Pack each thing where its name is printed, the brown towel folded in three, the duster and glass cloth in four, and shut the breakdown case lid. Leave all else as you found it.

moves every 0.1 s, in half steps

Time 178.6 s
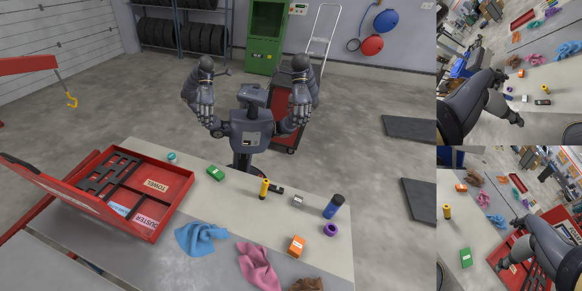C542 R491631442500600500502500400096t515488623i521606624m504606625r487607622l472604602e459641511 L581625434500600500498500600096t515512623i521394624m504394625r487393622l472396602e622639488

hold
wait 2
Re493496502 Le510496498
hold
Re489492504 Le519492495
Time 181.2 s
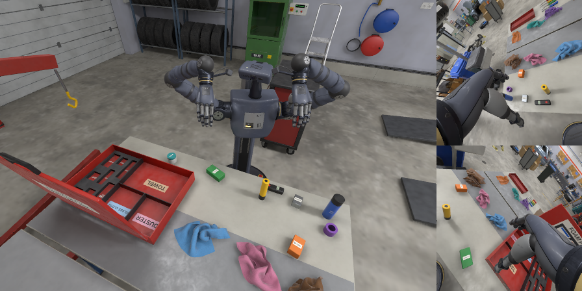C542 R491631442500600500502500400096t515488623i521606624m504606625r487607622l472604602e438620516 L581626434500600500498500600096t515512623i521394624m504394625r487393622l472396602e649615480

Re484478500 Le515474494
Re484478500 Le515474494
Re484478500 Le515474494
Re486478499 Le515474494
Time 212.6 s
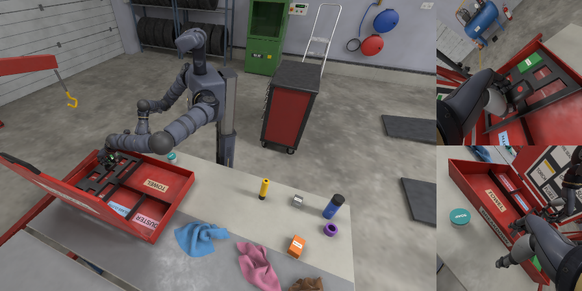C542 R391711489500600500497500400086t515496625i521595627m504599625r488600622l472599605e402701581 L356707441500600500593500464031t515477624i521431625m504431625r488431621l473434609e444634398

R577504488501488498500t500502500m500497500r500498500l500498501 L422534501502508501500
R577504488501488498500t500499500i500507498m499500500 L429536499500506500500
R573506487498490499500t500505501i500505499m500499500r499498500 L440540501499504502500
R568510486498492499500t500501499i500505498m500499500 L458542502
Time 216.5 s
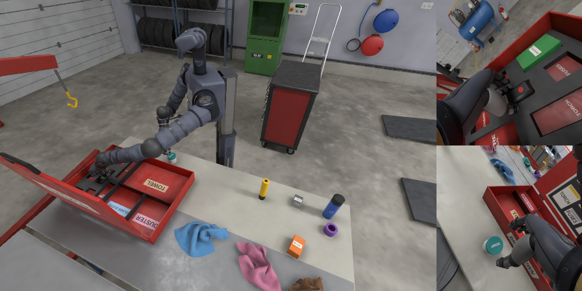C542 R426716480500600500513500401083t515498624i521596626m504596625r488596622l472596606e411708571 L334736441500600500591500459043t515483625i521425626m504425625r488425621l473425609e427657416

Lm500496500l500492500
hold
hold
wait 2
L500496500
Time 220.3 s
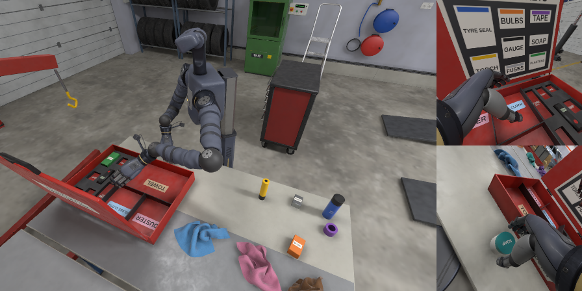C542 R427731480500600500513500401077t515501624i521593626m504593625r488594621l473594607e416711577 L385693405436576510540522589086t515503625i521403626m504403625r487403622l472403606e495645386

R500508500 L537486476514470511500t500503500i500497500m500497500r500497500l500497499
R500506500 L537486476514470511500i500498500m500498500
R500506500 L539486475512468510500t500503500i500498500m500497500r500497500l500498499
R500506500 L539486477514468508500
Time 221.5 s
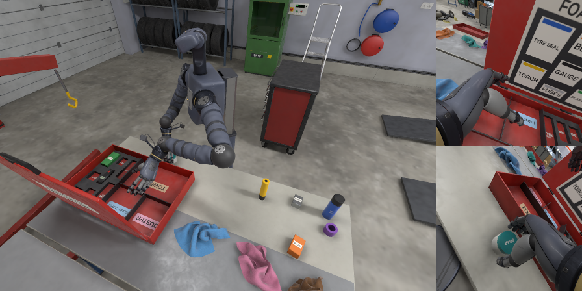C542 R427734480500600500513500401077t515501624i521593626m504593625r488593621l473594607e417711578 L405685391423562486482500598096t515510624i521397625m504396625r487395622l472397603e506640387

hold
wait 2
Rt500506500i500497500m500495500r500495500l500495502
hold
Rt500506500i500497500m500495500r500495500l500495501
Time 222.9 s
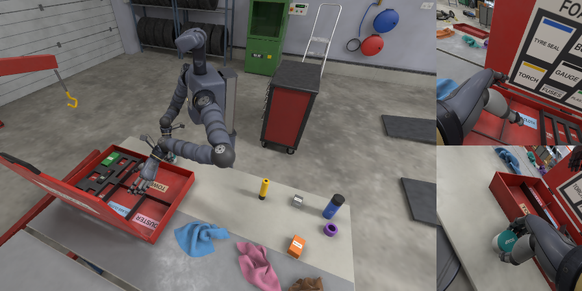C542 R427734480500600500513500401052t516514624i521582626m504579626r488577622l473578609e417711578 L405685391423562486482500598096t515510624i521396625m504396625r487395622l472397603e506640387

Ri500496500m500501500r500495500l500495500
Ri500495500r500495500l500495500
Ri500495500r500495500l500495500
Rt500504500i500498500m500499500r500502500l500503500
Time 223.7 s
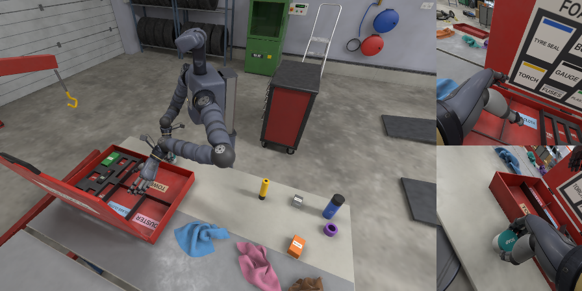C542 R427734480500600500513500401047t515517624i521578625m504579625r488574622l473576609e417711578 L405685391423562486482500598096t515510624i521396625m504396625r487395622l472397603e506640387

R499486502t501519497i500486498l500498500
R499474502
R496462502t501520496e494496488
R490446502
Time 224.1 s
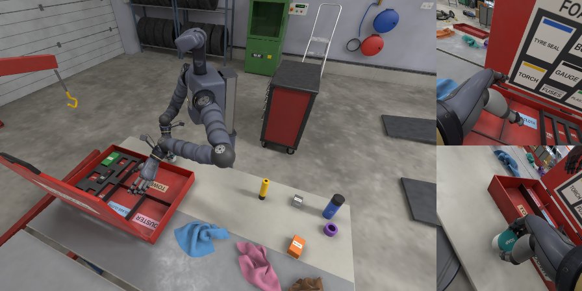C542 R426729480500600500513500401046t515516624i522577625m504578625r488573622l473574609e416710577 L405685391423562486482500598096t515510624i521396625m504396625r487395622l472397603e506640387

R483434502
R472426503
R459432503
R448444501
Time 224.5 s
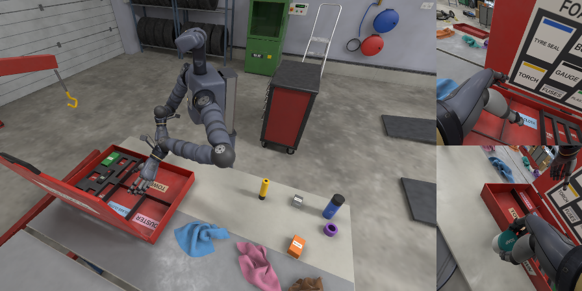C542 R420714481500600500513500401046t515516624i522577625m504578625r488573622l473574609e409706572 L405685391423562486482500598096t515510624i521396625m504396625r487395622l472397603e506640387

R432464499
R418482496
R410492494e450462511
R405496493e450458514
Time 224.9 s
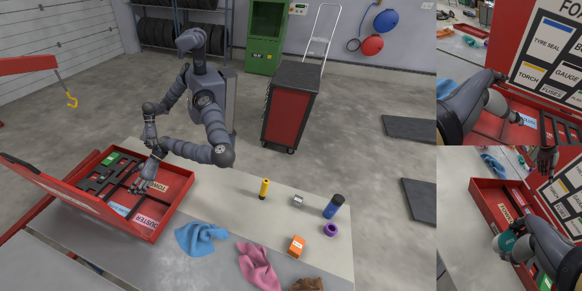C542 R404709480500600500513500401046t515516624i522577625m504578625r488573622l473574609e400699572 L405685391423562486482500598096t515510624i521396625m504396625r487395622l472397603e506640387

R403498493
R405500493t502520496r500497499
R405500493
R405498493
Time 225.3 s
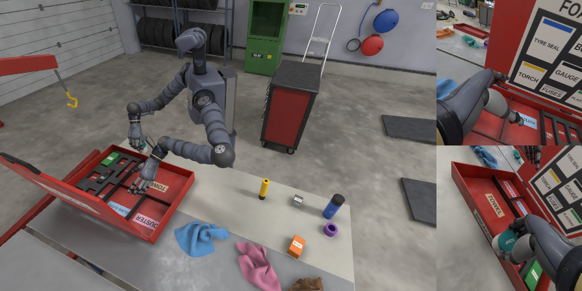C542 R382709478501600500513500401046t516516624i522577625m504578625r488572621l473574609e393692572 L405685391423562486482500598096t515510624i521396625m504396625r487395622l472397603e506640387

R405498493
R405498493
R405498493
R405498493 L500500500
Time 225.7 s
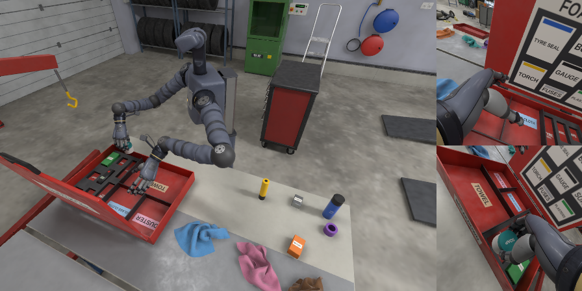C542 R361709477501600500513500401046t516516624i522577625m504578625r488571621l473574609e387686567 L405685391423562486482500598096t515510624i521396625m504396625r487395622l472397603e506640387

R413498494
R424498495
R443500495
R463498498
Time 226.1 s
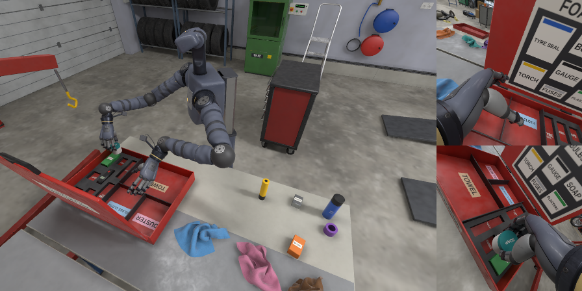C542 R345709476501600500513500401046t516516624i522577625m504578625r488571621l473574609e383678561 L405685391423562486482500598096t515510624i521396625m504396625r487395622l472397603e506640387

R480498499
hold
R500498500
hold
Rt500520496r500499500
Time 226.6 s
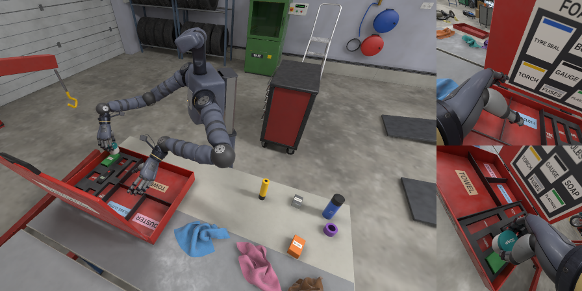C542 R342709475500600500513500401046t516516624i522577625m504578625r488571621l473574609e383677560 L405685391423562486482500598096t515510624i521396625m504396625r487395622l472397603e506640387

hold
R499498502
R499498504 L503500500500498500500 B500500502
R498498506500502500500 L507500498 B500500505
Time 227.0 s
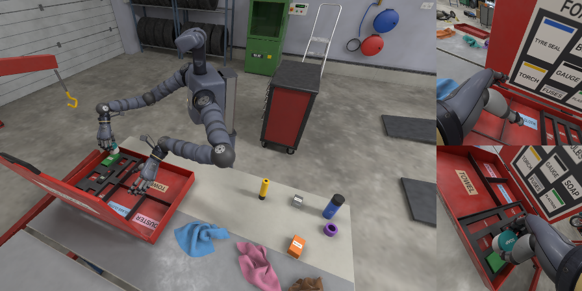C542 R342709476500600500513500401046t515516624i522577625m504578625r488572621l473574609e383677560 L405685391423562485481500598096t515510624i521396625m504396625r487395622l472397603e506640387

R499500504 L508500496 B500500507
R498500506 L509500495500498500500 B500500508
R497498510500502500500 L508500496 B500500509
R496498515 L506498499 B500500510
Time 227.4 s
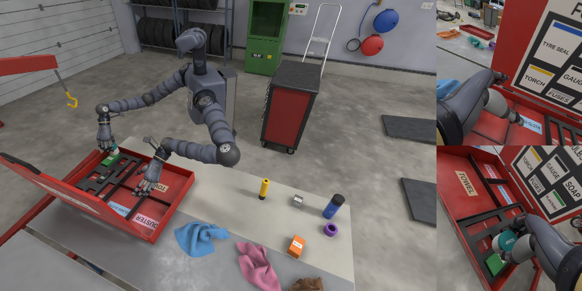C542 R343709473500600500514500401046t515516624i522577625m504578625r488572621l473574609e382677559 L411685388423562482478500597096t515510624i521396625m504396625r487395622l472397603e511639388

R495500519500504500500 L506498499 B500500511
R494500521500504500500 L504498498500498500500 B500500512
R492498522500504500500 L505500497 B500500514
R491498524500504500500 L507500498 B500500515
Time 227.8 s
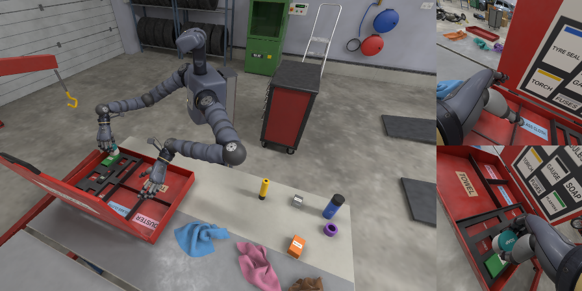C542 R343709472500600500515500401046t515516624i522577625m504578625r488572621l473574609e381678558 L417685384424562479473500596096t515510624i521396625m504396625r487395622l472397603e517639389

R491500527500506500500 L508500496 B500500516
R490498531500506500500 L507500498 B500500517
R488498534500506500500 L506500499500498500500 B500500519
R488500534500506500500 L506500499 B500500520
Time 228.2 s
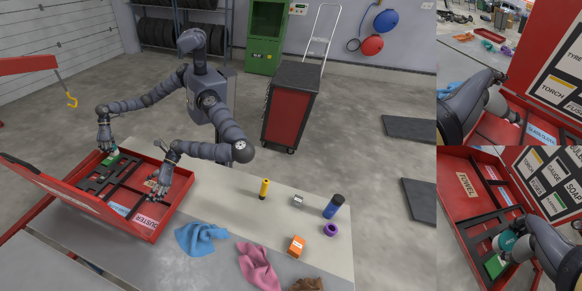C542 R344709471500600500516500401046t515516624i522577625m504578625r488572621l473574609e379680558 L427685380426562474467500594096t515510624i521396625m504396625r487395622l472397603e526638392

R487500536500508500500 L504500498 B500500520
R486498540500508500500 L504500498 B500500521
R485498541500508500500 B500500522
R485500541500508500500 L506498499500498500500 B500500522
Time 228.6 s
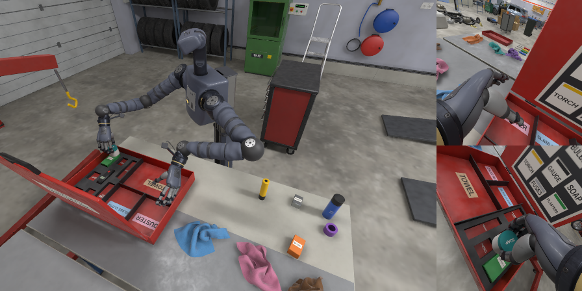C542 R344709470500600500516500401046t515516624i522577625m504578625r487572621l473574609e377681559 L437685376428562469461500592096t515510624i521396625m504396625r487395622l472397603e535638395

R483500543500508500500 B500500522
R484500546501508498500 L503500500 B500500523
R484498546501510498500 L503500500 B500500524
R485498544500510500500 L504500498 B500500525
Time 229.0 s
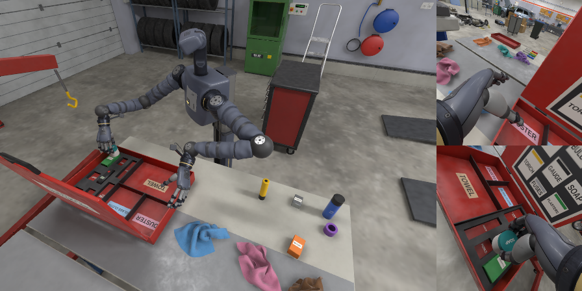C542 R344709470501600500516500401046t515516624i522577625m504578625r487572621l473574609e374682559 L448685373430562464454500589096t515510624i521396625m504396625r487395622l472397603e545638399

R484500546500508500500 B500500525
R482498547500508500500 L503500500 B500500524
R483500550500510500500 B500500524
R480500551500510500500 B500500525
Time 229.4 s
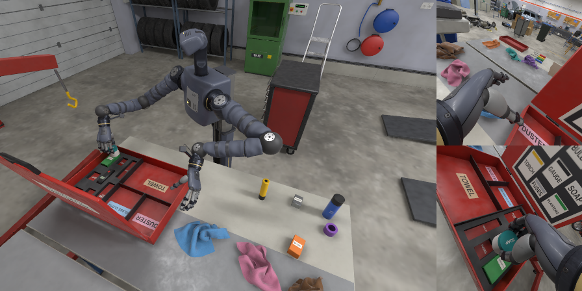C542 R344709470500600500517500401046t515516624i522577625m504578625r487572621l473574609e372683560 L461685370433562459447500585096t515510624i521396625m504396625r487395622l472397603e554637404

R481500549500510500500 B500500525
R481498549500510500500 B500500524
R483498550501510498500 B500500524
R481498549500510500500 L499498502 B500500524
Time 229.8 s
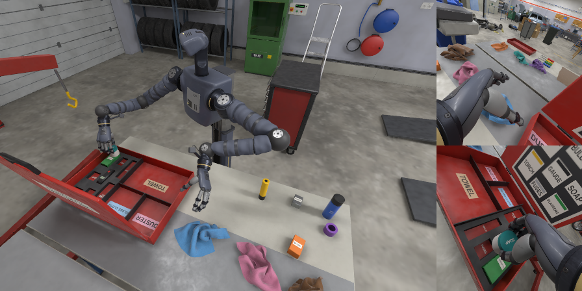C542 R344709470501600500516500401046t515516624i522577625m504578625r487572621l473574609e370684561 L472685369436562454441500581096t515510624i521396625m504396625r487395622l472397603e564637409

R482500547500508500500 B500500523
R482500547500508500500 L497500500 B500500522
R482500547500510500500 L497500500 B501500522
R484500546500510500500 L497500500 B501500522
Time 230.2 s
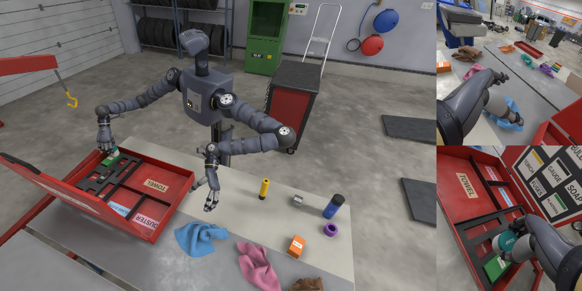C542 R344709470500600499516499401046t515516624i522577625m504578625r487572621l473574609e368683563 L482685368440562450436500577096t515510624i521396625m504396625r487395622l472397603e571638414

R483498543501508498500 B500500521
R483498543503508500500 L497500500 B499500520
R486498543502508501500 L496498502 B500500519
R486500540500508500500 L496498502500502500500 B500500518
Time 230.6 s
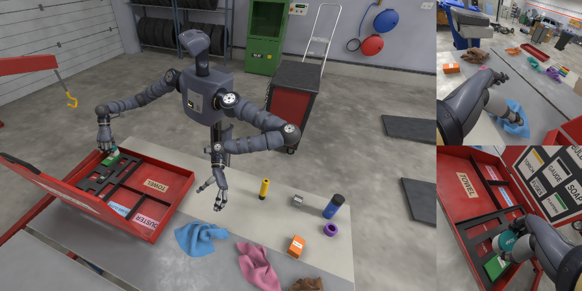C542 R344708471500600500516500401046t515516624i522577625m504578625r487572621l473574609e366682564 L491685368443562446431500573096t515510624i521396625m504396625r487395622l472397603e577638419

R484500539500508500500 L496500499 B500500516
R485500537500508500500i498488498m501493498 L494500498 B500500515
R488500534500506500500 L494500501 B500500514
R489500530500506500500 L494500501 B500500514
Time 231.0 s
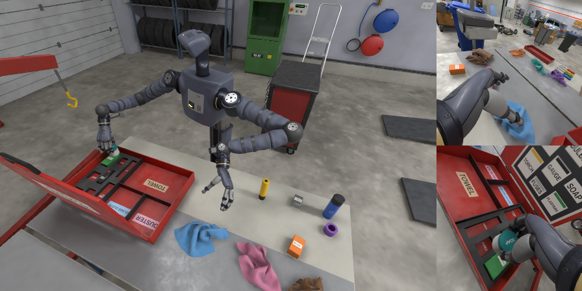C542 R343709472500600500515500401046t515516624i521577625m504578625r487572621l473574609e365680566 L497685368445562444429500570096t515510624i521396625m504396625r487395622l472397603e582638423

R490498528500506500500 L494500501500502500500 B500500512
R491498527500506500500 L496500499 B500500511
R491500527500504500500 L494500501 B500500509
R491498524500504500500 L494498501 B500500508
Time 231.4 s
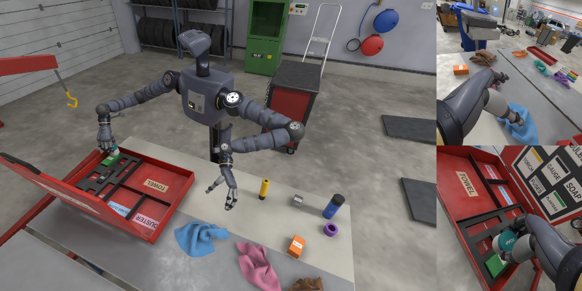C542 R343709473500600500514500401046t515516624i521577625m504578625r487572621l473574609e364678568 L501685369446562443427500568096t515510624i521396625m504396625r487395622l472397603e584639425

R492498519500504500500 L493498499500502500500 B500500507
R495500516 L493500499 B500500506
R494500513500502500500 L493500499 B500500504
R496500512 L493500499500502500500
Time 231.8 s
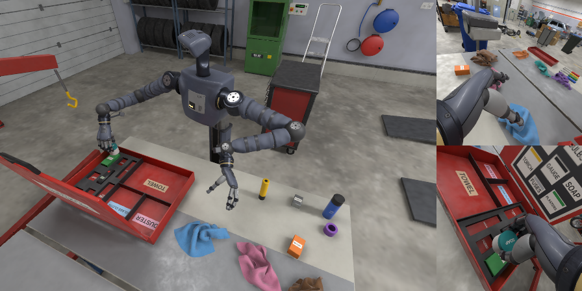C542 R343709474500600500514500401046t515516624i521577625m504578625r487572621l473574609e364677570 L502685369447562443427500568096t515510624i521396625m504396625r487395622l472397603e585639426

R497500510500502500500 L493500499
R497498507500502500500 L493500499
R499498504 L494500501
L498500499
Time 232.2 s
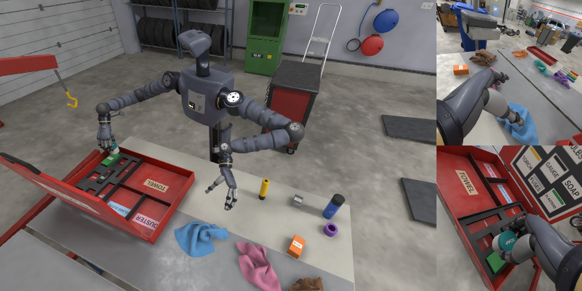C542 R342709475500600500513500401046t515516624i521577625m504578625r487572621l473574609e364676571 L501685369446562443427500568096t515510624i521396625m504396625r487395622l472397603e585640425

hold
hold
hold
R495500493
R487500484
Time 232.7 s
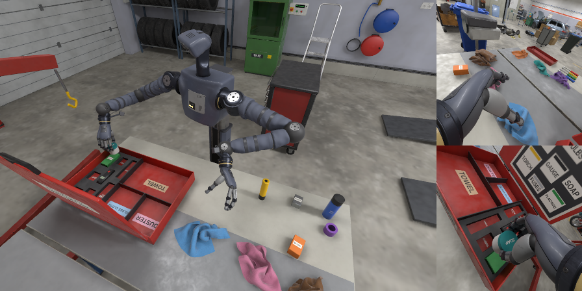C542 R342709475500600500513500401046t515516624i521577625m504578625r487572621l473574609e364676571 L501685369446562443427500569096t515510624i521396625m504396625r487395622l472397603e584640425

R477502468
R465504454
R452506441
R446508430
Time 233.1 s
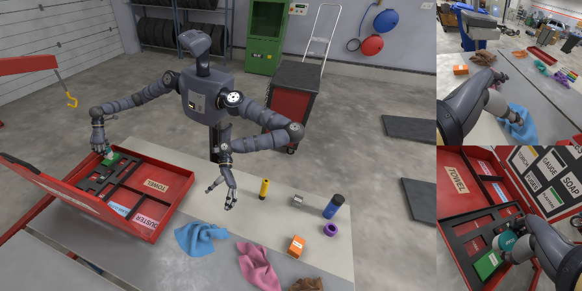C542 R334710466501600500513500401046t515516624i521577625m504578625r487572621l473574609e362679558 L501685369446562443427500568096t515510624i521396625m504396625r487395622l472397603e584640425

R445508428
R444508429
R449512436
R456518444
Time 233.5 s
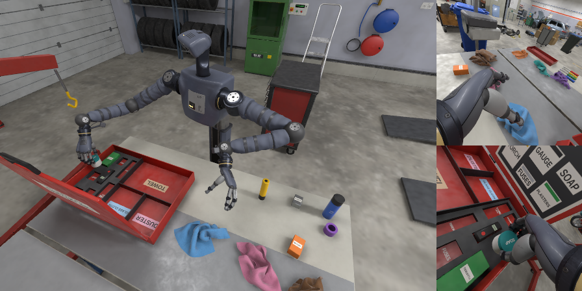C542 R322712450501600500513500401046t515516624i521577625m504578625r487572621l473574609e360677537 L501685369446562443427500568096t515510624i521396625m504396625r487395622l472397603e584640425

R467524458
R477530471
R484536485
R492536494
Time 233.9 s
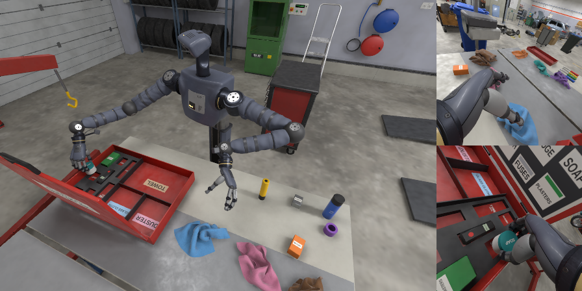C542 R317718444501600500513500401046t515516624i521577625m504578625r487572621l473574609e361675526 L501685369446562443427500568096t515510624i521396625m504396625r487395622l472397603e584640425

R498534499
R500528500
R500518500
R500510500
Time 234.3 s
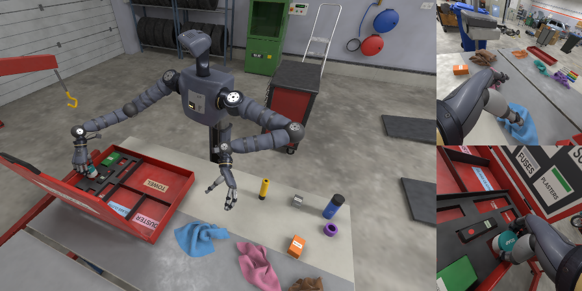C542 R316725443500600500513500401046t515516624i521577625m504578625r487572621l473574609e363677525 L501685369446562443427500569096t515510624i521396625m504396625r487395622l472397603e584640425

hold
hold
hold
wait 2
R502502501
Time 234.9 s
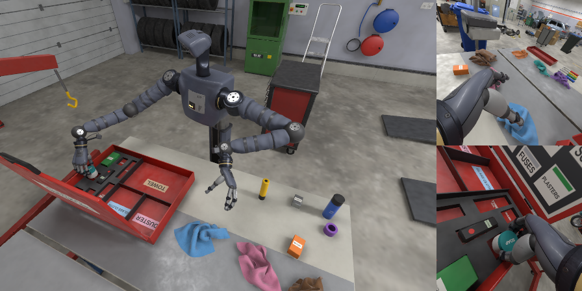C542 R316726443500600500513500401046t515516624i521577625m504578625r487572621l473574609e363677525 L501685369446562443427500569096t515510624i521396625m504396625r487395622l472397603e584640425

R502506501
R500508500
R500510500
R500510500
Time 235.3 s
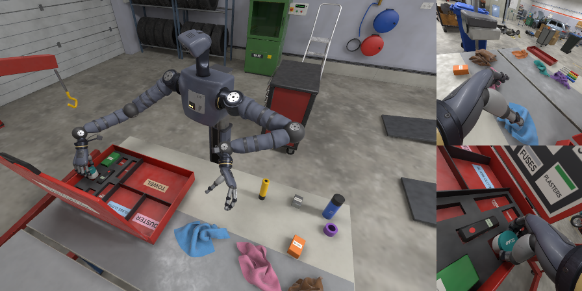C542 R316728443500600500513500401046t515516624i521577625m504578625r487572621l473574609e363677524 L501685369446562443427500569096t515510624i521396625m504396625r487395622l472397603e584640425

R500510500
R502510501
R502510501
R500510500
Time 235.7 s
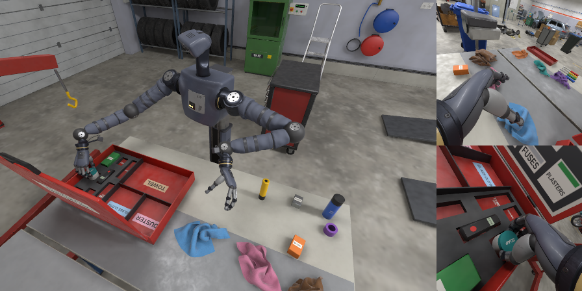C542 R316730443500600500513500401046t515516624i521577625m504578625r487572621l473574609e364678524 L501685369446562443427500569096t515510624i521396625m504396625r487395622l472397603e584640425

R500510500
R501508498
R500506500
R500502500
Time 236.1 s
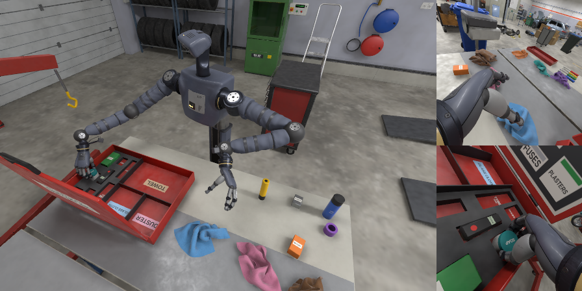C542 R316732443500600500513500401046t515516624i521577625m504578625r487572621l473574609e364678523 L501685369446562443427500569096t515510624i521396625m504396625r487395622l472397603e584640425

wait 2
Rt500521495r501499500
R502500501t500516497i499491499m501495499
Rt500505500i500497500m500498500r500499500
R499500502t500499500i500501500m500501500r500501500l500501500
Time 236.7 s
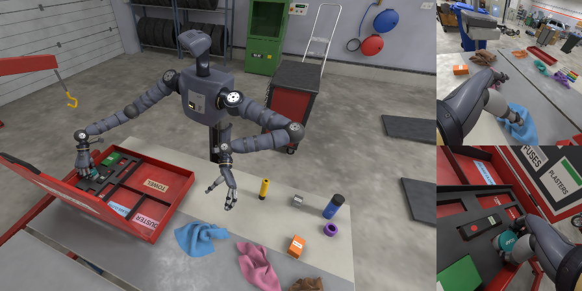C542 R317732443500600500513500401048t515515624i521577626m504579625r488572621l473574609e364679523 L501685369446562443427500569096t515510624i521396625m504396625r487395622l472397603e584640425

Rt500498500i500502500m500502500r500502500l500503500
Rt500497500i500503500m500503500r500504500l500504500
Rt500496500i500504500m500504500r500505500l500505500
Rt500491500i500508500m500507500r500513500l500513500
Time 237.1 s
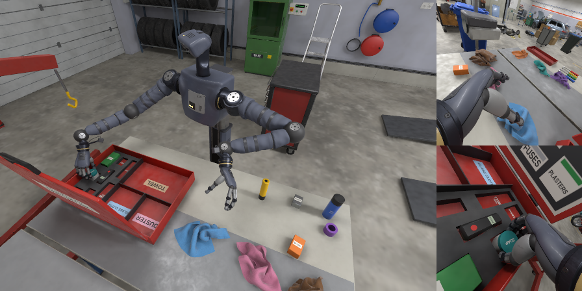C542 R316732443500600500513500401056t515511624i521582626m504583625r488577621l472579609e364678523 L501685369446562443427500569096t515510624i521396625m504396625r487395622l472397603e584640425

Rt500493500r500512500
Rt500496500
hold
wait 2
R500496500
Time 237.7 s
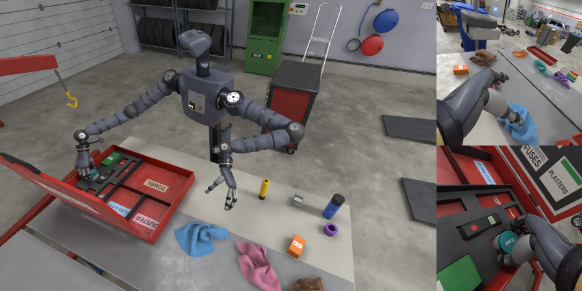C542 R316732443500600500513500401066t515506624i521587626m504587625r488588621l472589609e364678523 L501685369446562443427500569096t515510624i521396625m504396625r487395622l472397603e584640425

R500492500
R500484500
R500474500
R503460500
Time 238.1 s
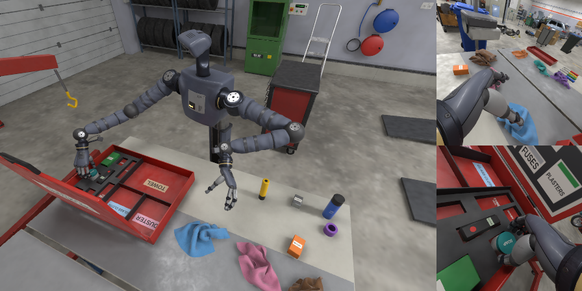C542 R316729443500600500513500401066t515506624i521587626m504587625r488588621l472589609e364678524 L501685369446562443427500569096t515510624i521396625m504396625r487395622l472397603e584640425

R504448501
R509438505500502500500
R517432508i500501500m500501500r500501500l500501500
R529442521500504500500
